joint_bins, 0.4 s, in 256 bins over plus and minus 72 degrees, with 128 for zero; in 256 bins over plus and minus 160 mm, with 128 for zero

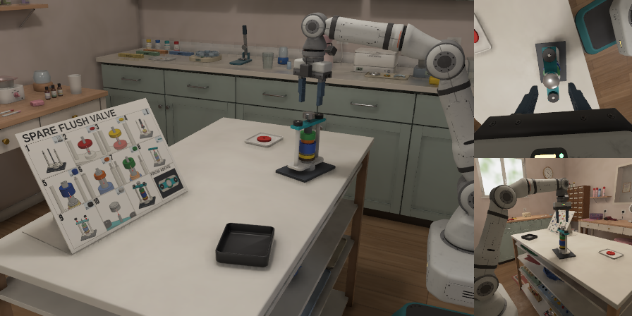R joints 1 16 68 0 96 -68, 572 -7 242, 0 0 -100, -92 39 0, 56. Torso joints 245. Base. Camera 260 1426 597, 34 -87 -35, -93 -36 0

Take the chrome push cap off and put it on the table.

128 128 135 127 122 129 129 128 128 128 128
